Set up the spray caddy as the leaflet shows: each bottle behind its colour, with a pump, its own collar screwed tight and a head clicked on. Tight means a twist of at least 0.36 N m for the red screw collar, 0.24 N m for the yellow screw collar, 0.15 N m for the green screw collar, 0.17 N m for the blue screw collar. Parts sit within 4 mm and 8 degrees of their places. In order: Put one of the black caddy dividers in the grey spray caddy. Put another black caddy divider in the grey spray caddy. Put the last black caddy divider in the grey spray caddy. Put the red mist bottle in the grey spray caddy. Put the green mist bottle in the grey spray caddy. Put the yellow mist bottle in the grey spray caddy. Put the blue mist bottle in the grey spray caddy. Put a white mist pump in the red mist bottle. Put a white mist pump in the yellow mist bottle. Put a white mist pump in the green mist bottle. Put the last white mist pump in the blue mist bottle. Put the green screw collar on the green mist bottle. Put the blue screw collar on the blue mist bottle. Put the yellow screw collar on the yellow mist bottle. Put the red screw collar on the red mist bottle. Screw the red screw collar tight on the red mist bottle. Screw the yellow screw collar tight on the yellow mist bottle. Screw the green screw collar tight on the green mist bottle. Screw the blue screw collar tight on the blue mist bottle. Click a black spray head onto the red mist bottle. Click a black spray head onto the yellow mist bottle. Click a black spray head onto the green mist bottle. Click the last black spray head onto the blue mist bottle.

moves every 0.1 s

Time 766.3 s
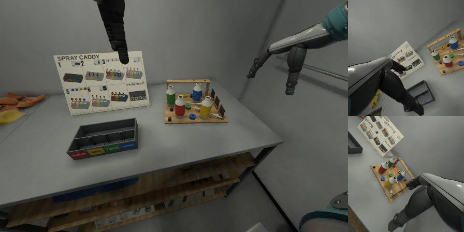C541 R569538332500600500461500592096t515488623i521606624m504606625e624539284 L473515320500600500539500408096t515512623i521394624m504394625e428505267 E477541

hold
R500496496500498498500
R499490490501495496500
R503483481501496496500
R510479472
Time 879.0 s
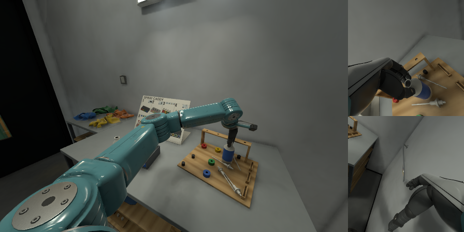C521 R601536173500600500582500557096t515488623i521606624m504606625e576545116 L569582376500600500446500416020t515473625i524437625m506439626e484548348 E555521

Lt501487497
Lt500491498
Lt500491498i499505499m500504499
L498494500t501489497i499506498m500505498
L495484500
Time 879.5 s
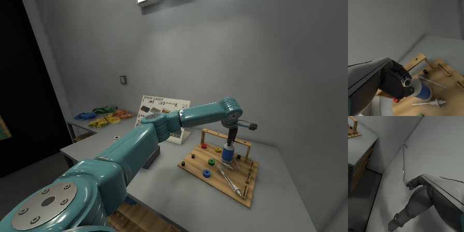C521 R601536173500600500582500557096t515488623i521606624m504606625e576545116 L569580376500600500446500416017t515470624i524438625m507438625e484547348 E555521

L484480500i499507498
L467485499m499505498
L455491499
L450494499t502488497i498507498e451498506
L449495499t502486497i498508498m500506498e451499503
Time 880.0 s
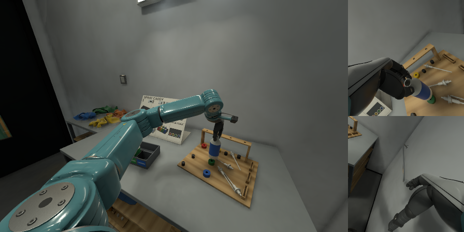C521 R601535173500600500582500557096t515488623i521606624m504606625e576545116 L548573375500600501446501416016t515470624i524438625m506439625e467545351 E555521

L449495499t503485496e452501499
L449495499i498509497m500507497e451500495
L448495499m500507497e450498491
L448496499e451501488
L449495499
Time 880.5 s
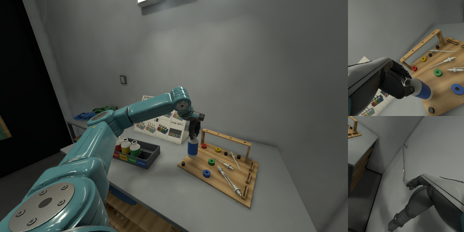C521 R601535173500600500582500557096t515488623i521606624m504606625e576545116 L520571375500600501446501416016t516470624i524438625m506439625e440546348 E555521

L450495499
L449495499
L449495499
L449496499
L449495499e462507471
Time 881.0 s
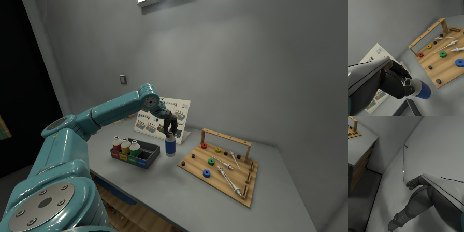C521 R601535173500600500582500557096t515488623i521606624m504606625e576545116 L496569375500600501446501416016t516470624i524438625m506439625e416546335 E555521

L449495499
L450495499
L450495499
L455496499
L466497499
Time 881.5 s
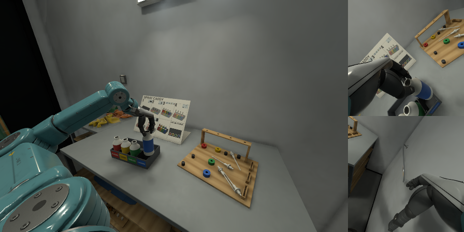C521 R601535173500600500582500557096t515488623i521606624m504606625e576545116 L467566374500600500446501416016t516470624i524438625m506439625e400550319 E555521

L479498500
L491499500
hold
hold
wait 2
L500502500501500500500
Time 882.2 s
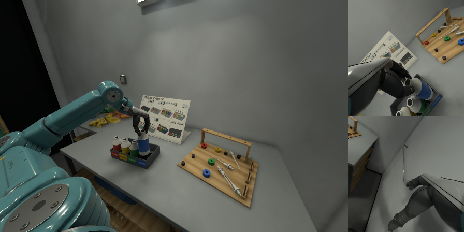C521 R601535173500600500582500557096t515488623i521606624m504606625e576545116 L463566374500600500446500416016t516470624i524438625m506439625e398551315 E555521

L499505499503500500500t501485496i498510497m500506498e498506496
L499508499
L500509500
L500510500
L500511500
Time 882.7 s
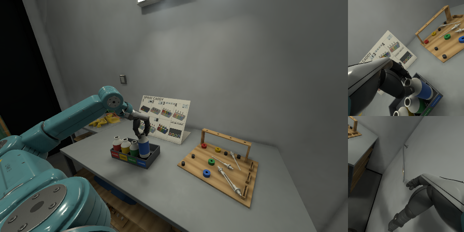C521 R601535173500600500582500557096t515488623i521606624m504606625e576545116 L463570374500600503446502416016t515470625i524438625m506439625e397553313 E555521

L500517500
L500522500
L500521500
L500518500
L500514500
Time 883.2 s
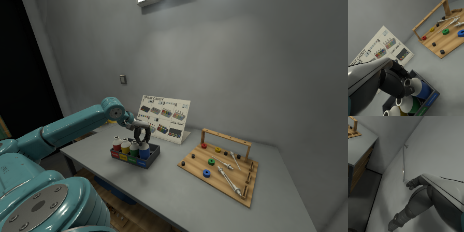C521 R601535173500600500582500557096t515488623i521606624m504606625e576545116 L463580374500600503446502416016t515470625i524438625m506439625e395553310 E555521

L500510500
L500505499
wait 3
Lt501492498i499505499m500503499
Lt500499500i500501500m500501500
Lt500501500i500499500m500499500
Lt500502500i500498500m500498500
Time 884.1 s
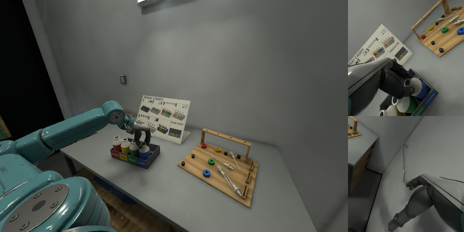C521 R601535173500600500582500557096t515488623i521606624m504606625e576545116 L463583374500600503446502416018t515471625i524437626m506439625e394554309 E555521

Lt500502500i500498500m500497500
L500501501t500503500i500497500m500497500
Lt500507500i500492500m500491500
L500500500t500508500i500491500m500490500
hold
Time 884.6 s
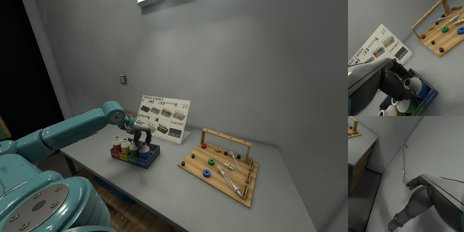C521 R601535173500600500582500557096t515488623i521606624m504606625e576545116 L463583374500600503446502416033t515478625i524429626m506430625e394554309 E555521

hold
hold
hold
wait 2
L500493500e502502503
L500480500e503501506
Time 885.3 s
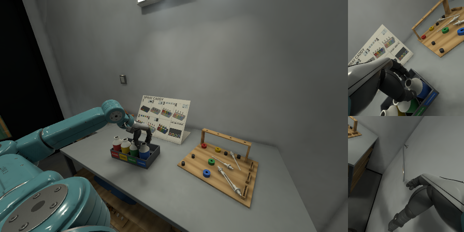C521 R601535173500600500582500557096t515488623i521606624m504606625e576545116 L463580374500600503446502416040t515481625i524426626m506426625e394554309 E555521

L500472500e505496509
L500471500e505495510
L500478500e504496508
Le502498504
L500498500
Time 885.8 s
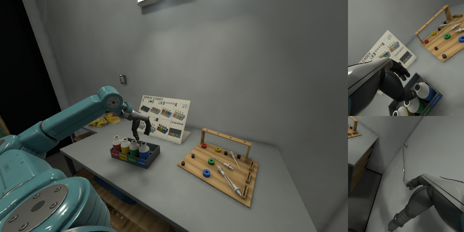C521 R601535173500600500582500557096t515488623i521606624m504606625e576544116 L463570373500600503446502416040t515481625i524426626m506426625e396552313 E555521

hold
hold
Lt500501500i500498500
Lt500507501i498490501m499510495
Lt500518501i496479501m498522480
Lt500527499i495473499m499529461
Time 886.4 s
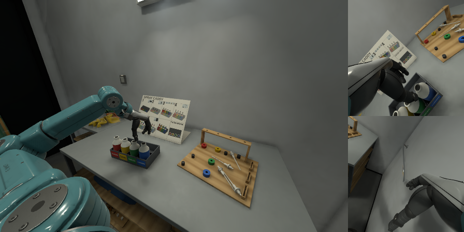C521 R601535173500600500582500557096t515488623i521606624m504606625e576544116 L463570373500600503446502416050t515492626i522411627m505442613e396552313 E555521

Lt500525497i494479496m501520456
Li494488497m501508471
Li496495498
Lm500500496
hold
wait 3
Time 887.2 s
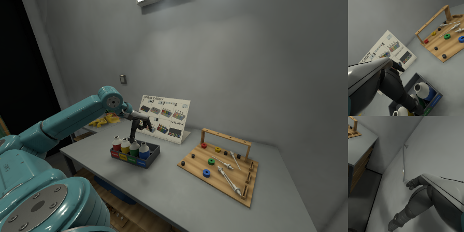C521 R601535173500600500582500557096t515488623i521606624m504606625e576544116 L463570373500600503446502416072t515512623i515394623m506456575e396552313 E555521

hold
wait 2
L512503498501502502500t500492502i500509502
L526507496503503503500t500486502i500515502
L539510494504504504500t500484501i500517501
L547511492505505505500t500488500i500513500
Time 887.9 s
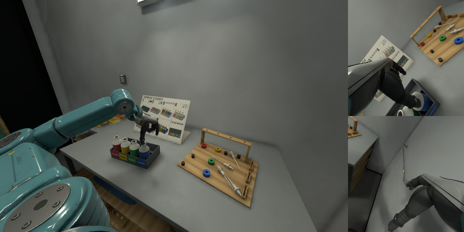C521 R601535173500600500582500557096t515488623i521606624m504606625e576544116 L475573372495600507442503419049t515498625i515410625m506456575e400550318 E555521

L551512491505505506500t500490500i500512500
L551513490505505506500t500489500i500513500
L551513490506506505500t500487500i500513500
L550513491506506505500t500489500i500512500
L550513491505505505500t500491500i500511500
